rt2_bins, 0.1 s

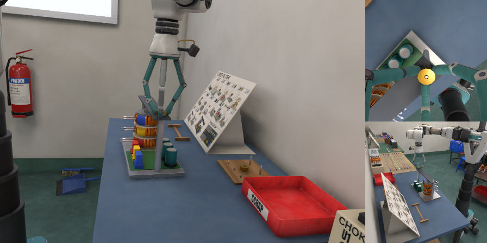R 423 -316 192, 0 0 -100, -100 -2 0, 21, tips 0 -17 198, 15 9 199, -15 7 198. Base. Camera 97 -971 373, 50 82 -27, 86 -50 9

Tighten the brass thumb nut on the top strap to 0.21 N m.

0 128 128 128 128 128 88 246 128 128 128 129 128 128 128 128 128 128 128 128
